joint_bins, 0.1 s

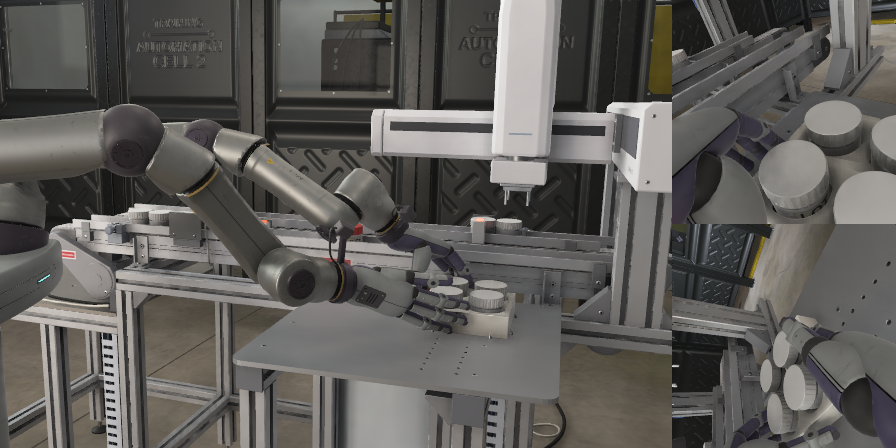R joints -14 82 68 -26 -38 118, 772 99 103, 38 92 14, 80 -25 -54, 34, tips 62 114 82, 33 159 106, 5 170 111, -22 160 106. L joints -3 82 43 -75 30 104, 835 185 23, 27 -24 -93, -74 -67 -4, 106, tips 16 21 130, 29 -119 135, 6 -119 136, -18 -119 132. Camera 723 -1013 378, -7 98 -18, 100 7 1

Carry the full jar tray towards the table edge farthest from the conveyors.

127 129 126 129 129 128 81 131 128 128 128 128 128 128 128 128 128 128 128 128 128 128 128 128 128 255 128 127 129 128 130 128 128 131 128 128 131 128
